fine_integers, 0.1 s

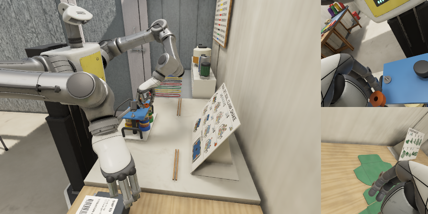R 487 -601 218, 0 0 -100, 57 -82 0, 40, tips 14 23 134, 26 79 135, 7 78 135, -11 44 71. L 425 -92 191, 0 2 -100, 90 43 0, 21, tips 15 -32 134, 26 -69 135, 6 -68 135, -11 -47 60. Base. Camera 616 -868 583, -13 88 -46, 99 14 -2
48672,-60127,21836,-29932,-9418,2,3973,1399,2261,13400,2608,7860,13545,657,7849,13493,-1121,4366,7120,42488,-9161,19091,-16634,-26509,-184,2079,1550,-3162,13356,2572,-6903,13540,629,-6820,13476,-1067,-4681,6035,0,0,0

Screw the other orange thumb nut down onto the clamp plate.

48660,-60107,21856,-29937,-9420,0,4006,1373,2273,13398,2610,7874,13547,658,7847,13497,-1120,4377,7061,41786,-10207,19016,-15738,-27140,46,580,1550,-4661,12953,2457,-5907,13240,609,-6209,13214,-1066,-4688,6035,21,1,-2
